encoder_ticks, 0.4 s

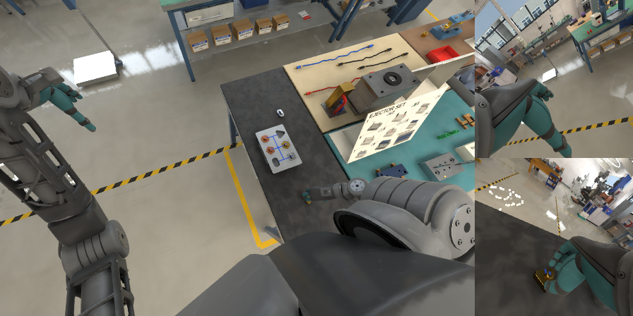R joints -66 -3 36 121 75 -70 -106, 40 -351 49, 0 0 -100, 59 81 0, 31, tips 15 24 125, 23 70 126, 6 70 125, -10 40 66. L joints 56 8 -19 92 14 -107 20, 642 154 478, 0 0 -100, -100 0 0, 96, tips 15 12 123, 21 -106 124, 4 -106 125, -13 -107 122. Torso joints 550. Base. Camera 202 -31 835, 25 -18 -95, -59 -81 0
1296,2019,2456,3426,2906,1256,845,31,15,24,125,23,70,126,6,70,125,-10,40,66,2684,2136,1828,3097,2204,826,2280,96,15,12,123,21,-106,124,4,-106,125,-13,-107,122,550,0,0,2048

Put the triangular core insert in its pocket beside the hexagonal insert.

1297,2032,2443,3406,2910,1275,837,22,15,29,124,23,67,125,6,67,124,-10,40,65,2684,2135,1828,3097,2204,826,2280,96,15,12,123,21,-106,124,4,-106,125,-13,-107,122,549,0,0,2048
